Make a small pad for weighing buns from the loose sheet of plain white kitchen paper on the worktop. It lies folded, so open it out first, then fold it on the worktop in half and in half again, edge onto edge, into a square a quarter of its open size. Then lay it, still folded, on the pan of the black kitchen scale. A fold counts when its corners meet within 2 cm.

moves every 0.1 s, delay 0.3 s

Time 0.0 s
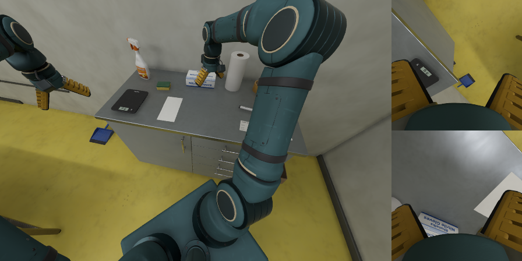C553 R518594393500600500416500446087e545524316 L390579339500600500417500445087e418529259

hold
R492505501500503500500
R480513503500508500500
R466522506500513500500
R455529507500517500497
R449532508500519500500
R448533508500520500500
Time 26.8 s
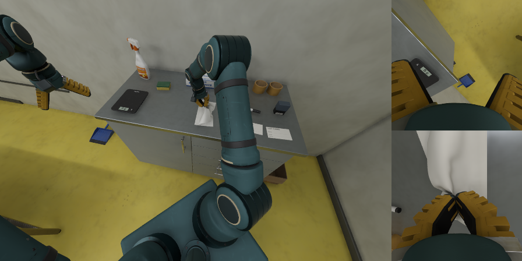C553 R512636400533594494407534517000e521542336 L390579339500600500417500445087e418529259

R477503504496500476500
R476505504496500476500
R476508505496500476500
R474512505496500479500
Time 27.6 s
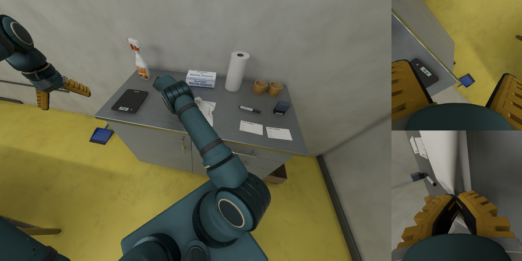C553 R491638404584551484450586510000e486577341 L390579339500600500417500445087e418529259

R494507501
hold
hold
hold
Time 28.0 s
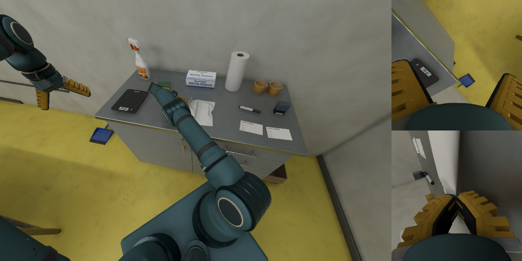C553 R484644405587547484454588509000e483596342 L390579339500600500416500445087e418529259

hold
hold
hold
hold
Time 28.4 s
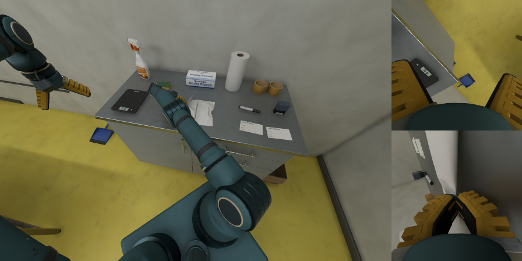C553 R484644405587547484454588509000e483598343 L390579339500600500417500445087e418529259

hold
hold
hold
hold
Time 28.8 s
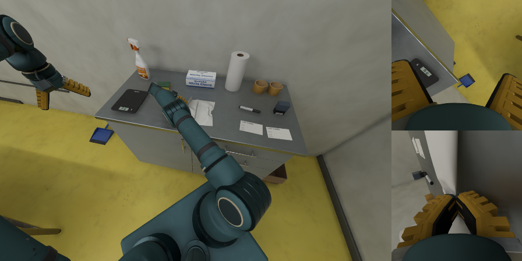C553 R484644405587547484454588509000e483597343 L390579339500600500416500445087e418529259

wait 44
R500500500500500500516
hold
hold
hold
hold
hold
R499498501500500502500
R496493502501500508500
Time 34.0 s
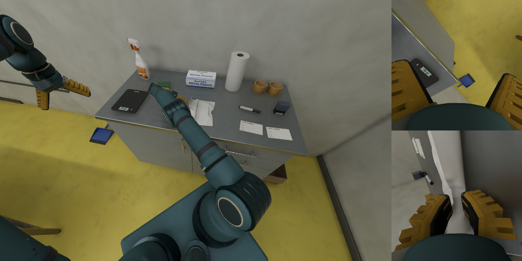C553 R484644405587547484454588509018e483597343 L390579339500600500417500445087e418529259

R493489502503500515506 L504502502500501500496
R494486503505500522500 L516508507502504500500
R497485505505500527500 L530516514504508501488
R502487507505500529500 L543523520505512501500
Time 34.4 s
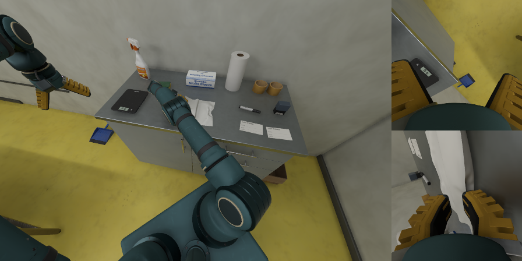C553 R483642405583554484447584510025e483595343 L391579339500600500416500445087e418529259

R506490507506500529504 L551528524506514501483
R507490508506500529500 L555530526506515501500
R507490511505500529500 L554529525507515501491
R508491517505500529500 L554529525507515501500
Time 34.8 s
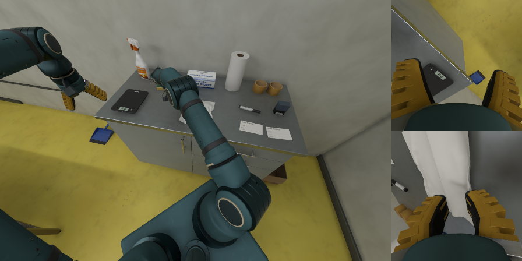C553 R482637408557581489420558515032e490572342 L404587346499600505410501457073e420528260

R508493521505500528500 L555529526507515501491
R507495521505500522500 L554529526506515501500
R506497516503500515500 L552529525506515501490
R502498509501500508500 L552529525507515501500
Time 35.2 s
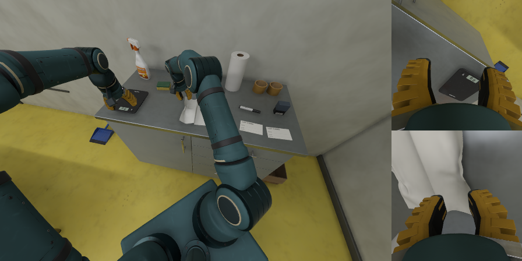C553 R485633413519598496403519518033e507556343 L427599357499599515403503478058e426529267

L552528525507515501491
R500501500 L553529525506514501500
L549529524506512501494
L542526522505509500500
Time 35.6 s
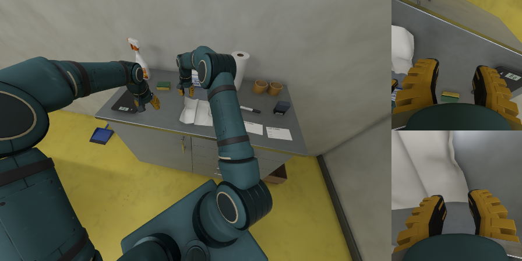C553 R487632419500600500402500518033e517555345 L450611367502597523400502500044e433534277

L537525519503506500495
L532525518502503500500
L527522516501501500500
L520517512
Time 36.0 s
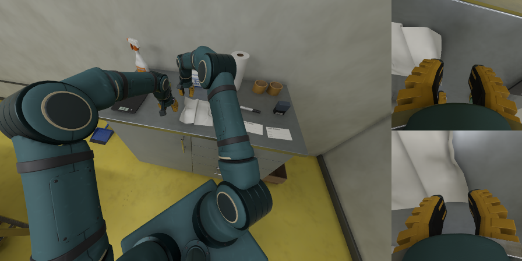C553 R487632419500600500402500518033e517555345 L469623377505595529401500516035e443542287

L513512508
L507506504
hold
hold
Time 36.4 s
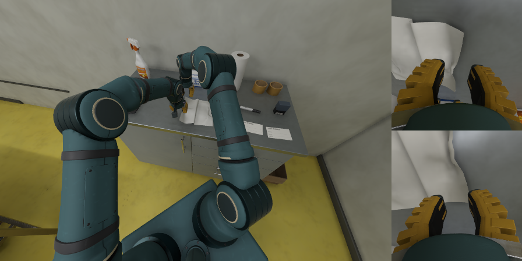C553 R487632419500600500402500518033e517555345 L480632383505595530402500518035e451551295

hold
hold
R496505502501499494500 L497504500499500495497
R492510504501498488500 L494509499497499489496
R485515506501497482500 L490514499495499483500
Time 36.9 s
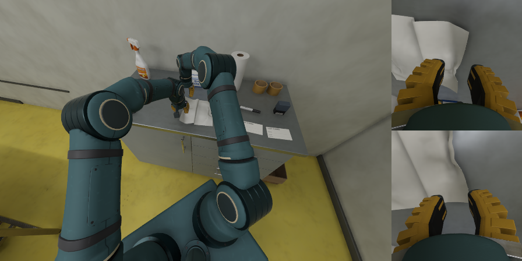C553 R487632419500600500402500518033e517555345 L481633384506595530402500518035e452553296

R485518507501497479497 L490516500495499480496
R488521505501497479500 L493517499495498479500
R494521504501498480500 L497518499495498480500
R502517502500499483500 L503516499497500483500
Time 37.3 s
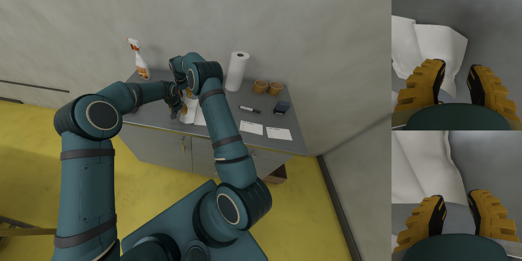C553 R483637420519598501403518515033e509561346 L478637384522594526403518516032e445556297

R507513500499499487500 L508513499498500487500
R509507498499500491500 L510507498499500491500
R508504498499500494500 L508503498499500494500
L503501499
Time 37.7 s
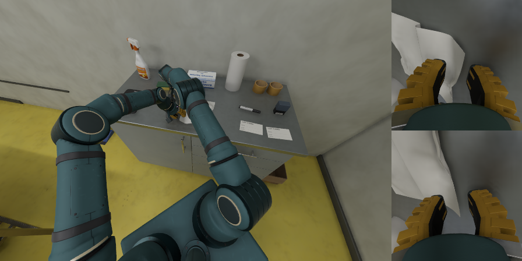C553 R482644422544590502411543513033e496577347 L478644383545587521411544513032e431568299

hold
hold
hold
R500500500500500500467 L500500500500500500468
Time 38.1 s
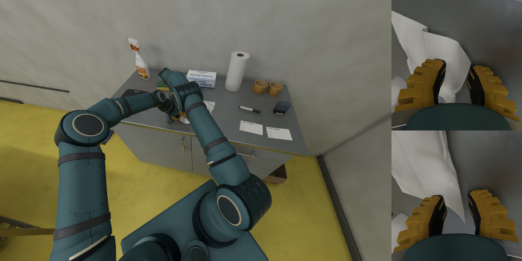C553 R485646421550586501414550512033e494581347 L481645383551583520414550512032e429572300

hold
hold
hold
hold
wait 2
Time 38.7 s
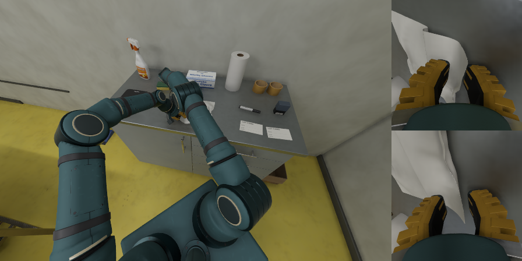C553 R485646421550586501414550512033e494580347 L481645383551583520414550512012e429572300

hold
R501499500500500501500 L501499500500500501500
R504493500501500507500 L504493500501500508500
R507485499502500514500 L507487499502500515500
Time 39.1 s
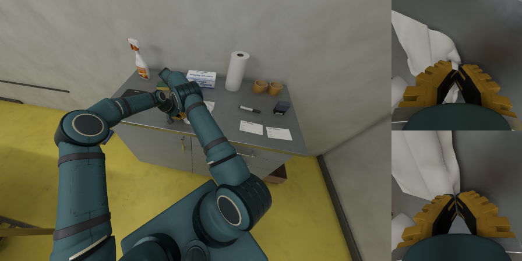C553 R485646421550586501414550512000e494580347 L481645383551583520414550512000e429572300

R510481498503500518500 L509483498503500518500
R508482498503500518500 L507484498503500518500
R504489499502500512500 L503490500502500511500
hold
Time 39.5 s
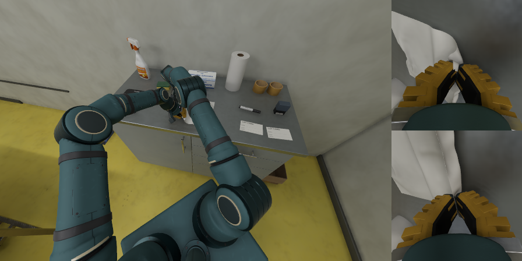C553 R486643421542591503410541513000e499572346 L482643383542588521410541513000e434566299

L499500500500500501500
hold
hold
L500500500
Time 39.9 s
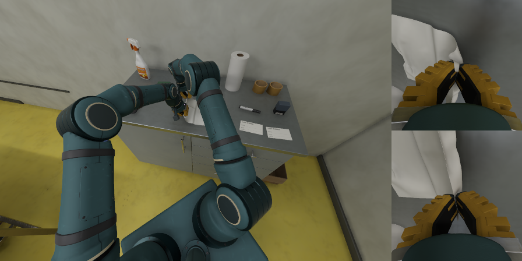C553 R488638421525597506404524514000e506561345 L484638382527593524404525514000e443559298

hold
hold
hold
hold
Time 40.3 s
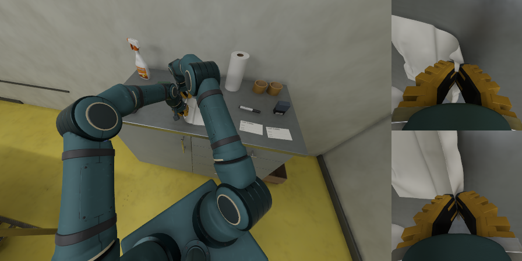C553 R488638421525597505404524514000e507561345 L484638382527593524404524514000e443559298

hold
hold
hold
hold
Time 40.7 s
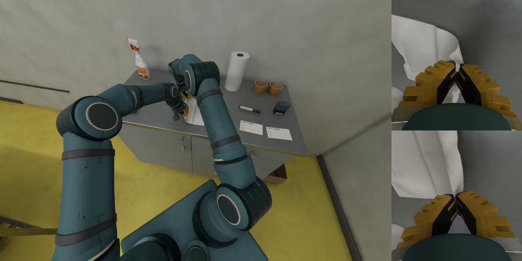C553 R488638421525597505404524514000e507561345 L484638382527593524404524514000e443559298

hold
hold
hold
hold
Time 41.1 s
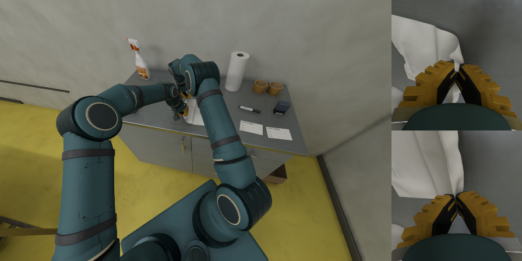C553 R488638421525597505404524514000e507561345 L484638382527593524404524514000e443559298

hold
hold
hold
hold
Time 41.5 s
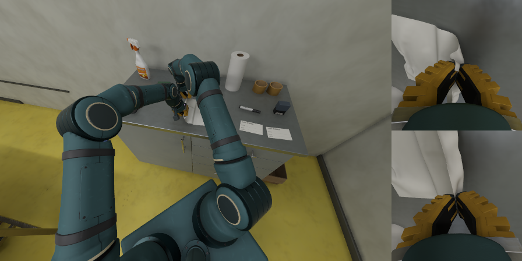C553 R488638421525597505404524514000e507561345 L484638382527593524404524514000e443559298

hold
hold
hold
hold
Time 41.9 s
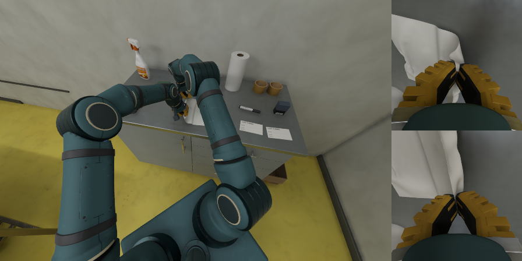C553 R488638421525597505404524514000e507561345 L484638382527593524404524514000e443559298

hold
hold
hold
hold
hold
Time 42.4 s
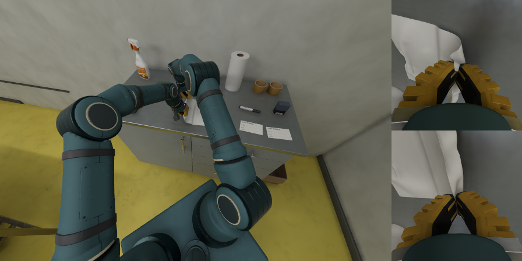C553 R488638421525597505404524514000e507561345 L484638382527593524404524514000e443559298

hold
hold
hold
hold
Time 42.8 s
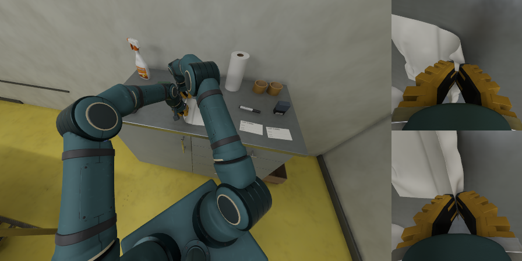C553 R488638421525597505404524514000e507561345 L484638382527593524404524514000e443559298

hold
hold
hold
hold
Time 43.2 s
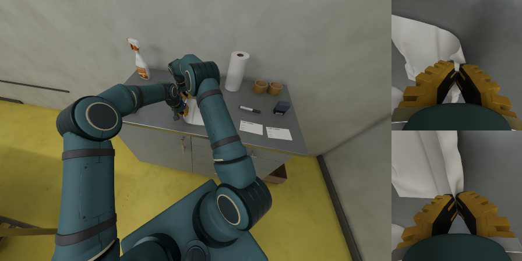C553 R488638421525597505404524514000e507561345 L484638382527593524404524514000e443559298

hold
hold
hold
hold
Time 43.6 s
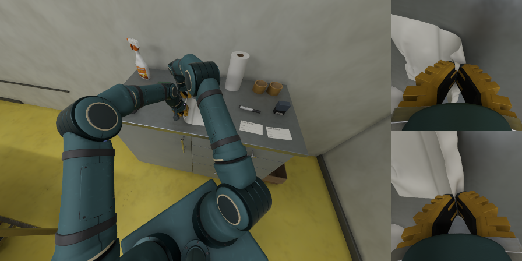C553 R488638421525597505404524514000e507561345 L484638382527593524404524514000e443559298

hold
hold
hold
hold
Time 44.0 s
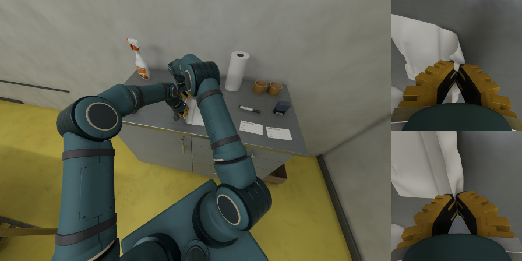C553 R488638421525597505404524514000e507561345 L484638382527593524404524514000e443559298

hold
hold
hold
hold
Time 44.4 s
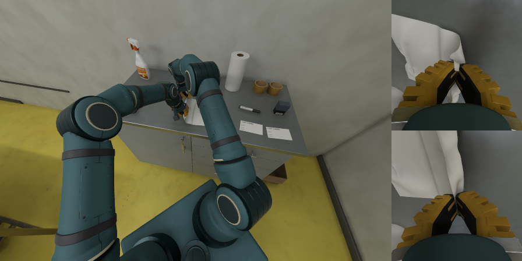C553 R488638421525597505404524514000e507561345 L484638382527593524404524514000e443559298

hold
hold
hold
hold
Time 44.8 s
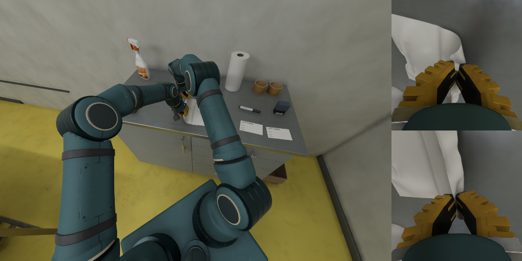C553 R488638421525597505404524514000e507561345 L484638382527593524404524514000e443559298

hold
hold
hold
hold
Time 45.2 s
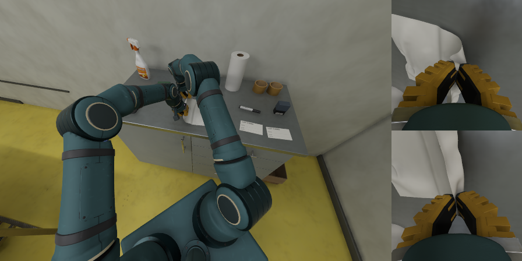C553 R488638421525597505404524514000e507561345 L484638382527593524404524514000e443559298

hold
hold
hold
hold
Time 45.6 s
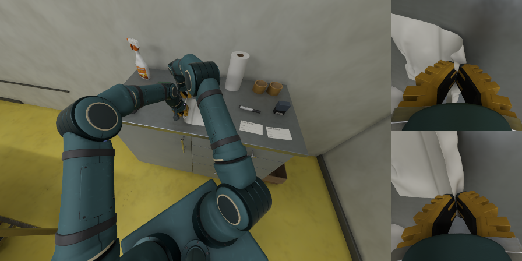C553 R488638421525597505404524514000e507561345 L484638382527593524404524514000e443559298

hold
hold
hold
hold
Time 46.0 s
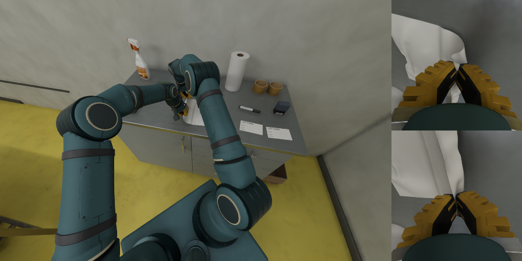C553 R488638421525597505404524514000e507561345 L484638382527593524404524514000e443559298

hold
hold
hold
hold
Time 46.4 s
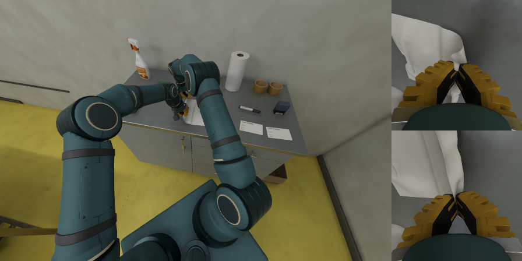C553 R488638421525597505404524514000e507561345 L484638382527593524404524514000e443559298

hold
hold
hold
hold
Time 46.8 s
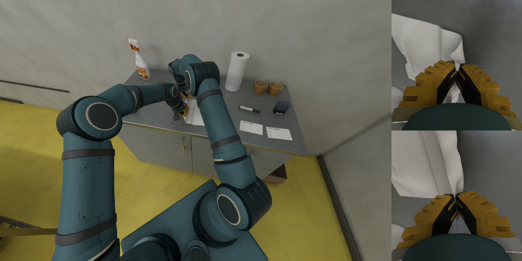C553 R488638421525597505404524514000e507561345 L484638382527593524404524514000e443559298

hold
hold
hold
hold
hold
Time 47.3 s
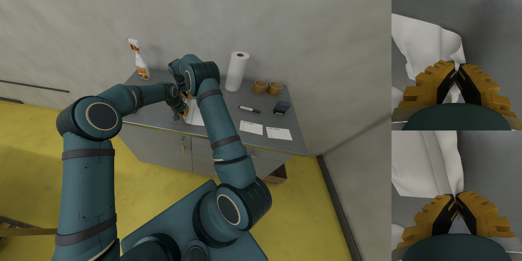C553 R488638421525597505404524514000e507561345 L484638382527593524404524514000e443559298

hold
hold
hold
hold
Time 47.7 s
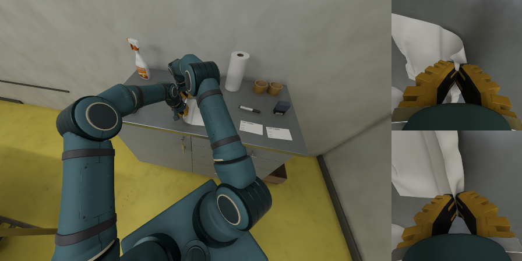C553 R488638421525597505404524514000e507561345 L484638382527593524404524514000e443559298

hold
hold
hold
hold
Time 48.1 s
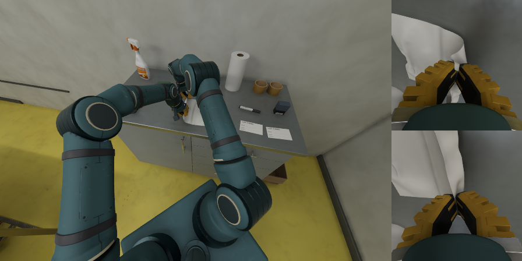C553 R488638421525597505404524514000e507561345 L484638382527593524404524514000e443559298

hold
hold
hold
hold
hold
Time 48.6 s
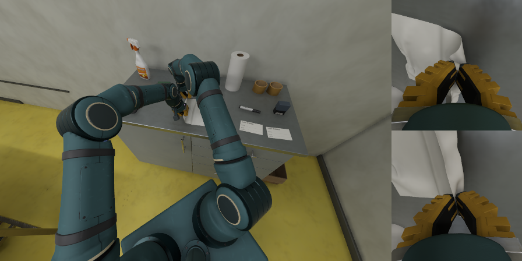C553 R488638421525597505404524514000e507561345 L484638382527593524404524514000e443559298

hold
hold
hold
hold
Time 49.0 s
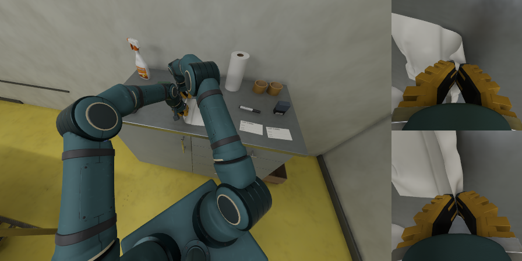C553 R488638421525597505404524514000e507561345 L484638382527593524404524514000e443559298

hold
hold
hold
hold
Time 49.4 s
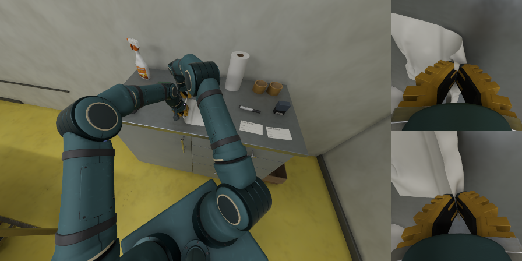C553 R488638421525597505404524514000e507561345 L484638382527593524404524514000e443559298

hold
hold
hold
hold
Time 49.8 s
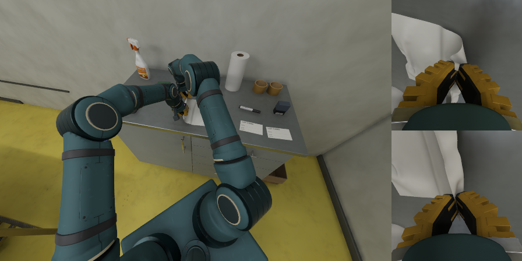C553 R488638421525597505404524514000e507561345 L484638382527593524404524514000e443559298

hold
hold
hold
hold
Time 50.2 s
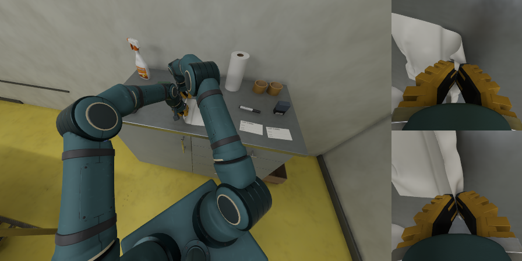C553 R488638421525597505404524514000e507561345 L484638382527593524404524514000e443559298

hold
hold
hold
hold
